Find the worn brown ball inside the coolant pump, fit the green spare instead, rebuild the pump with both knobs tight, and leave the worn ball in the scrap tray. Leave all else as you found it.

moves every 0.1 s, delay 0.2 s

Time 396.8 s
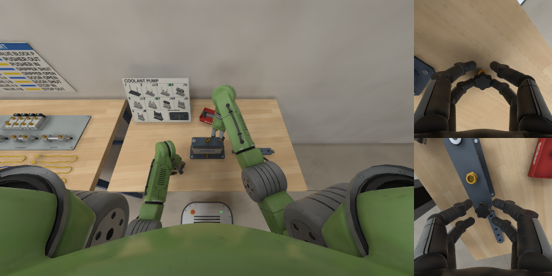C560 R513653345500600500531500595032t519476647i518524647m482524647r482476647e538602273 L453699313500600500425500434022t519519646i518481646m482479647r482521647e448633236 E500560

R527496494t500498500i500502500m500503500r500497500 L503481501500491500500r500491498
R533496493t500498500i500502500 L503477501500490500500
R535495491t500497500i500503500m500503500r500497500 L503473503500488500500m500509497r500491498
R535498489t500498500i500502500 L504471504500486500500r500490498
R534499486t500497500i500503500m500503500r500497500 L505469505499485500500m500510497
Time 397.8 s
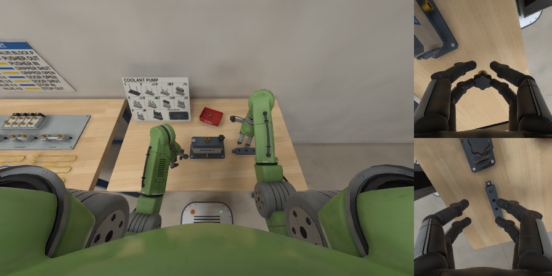C560 R545650335499600501531499595046t519469647i518531647m482531647r482469647e546609262 L457672317500600500460500408022t519519646i518481646m482479647r482521648e448627241 E500560

R519502486 L506481508500490500500m500511496
R507501494 L502492502m500512496
R504501496t500498500i500502500m500502500r500498500 L502496501500498500500r500488495
R499499499500500500500 L499500499500500500500r500487495
Rt500499500 Lm500513496
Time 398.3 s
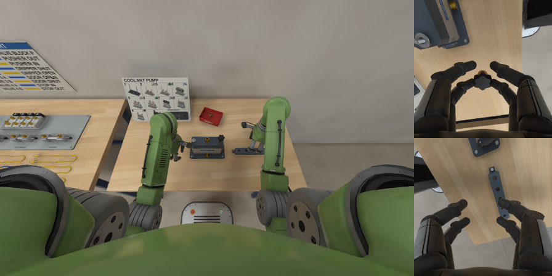C560 R555651329499600501531500595050t519466647i518533647m482533647r482467647e548613256 L459662321500600500477500403022t519519646i518481646m482479647r482521647e448622248 E500560

hold
Lr500487495
Lm500514496r500486495
Ri500501500
R501501499m500501500 L502497500500499500500
R501503500 L504493503500496500500m500515495r500486495
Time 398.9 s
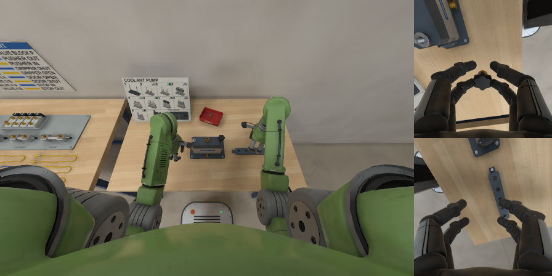C560 R555651329499600501531500595053t519465647i518535647m482535647r482465647e548612256 L459662321500600500477500403022t519519646i518481646m482479647r482520647e448622248 E500560

R502505501t500499500i500501500r500499500 L508489507500493500500r500485495e502491509
R503508501 L511485509500490500500m500516495
R504510501i500501500m500501500 L514483513500487500500e504484516
R505512501 L517483518501485500500
R505512502t500499500i500501500m500501500r500499500 L519484521501484500500m500517494
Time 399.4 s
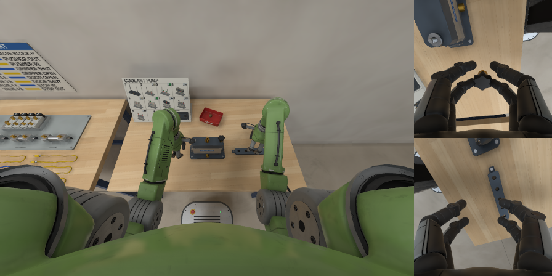C560 R556654330499600500531500595055t519465647i518535647m482535647r482465647e548615256 L463659324499600499486499401022t519519646i518481646m482479647r482520647e449620252 E500560

R504514502 L520488521500484499500r500484494
R504512503t500499500i500501500m500501500r500498500 L521490522500484499500e509491525
R504512503r500499500 L522493522501485500500
R504511502t500499500i500501500m500501500r500499500 L521495521501486500500m500518494
R504511500 L519498519501486500500r500483494
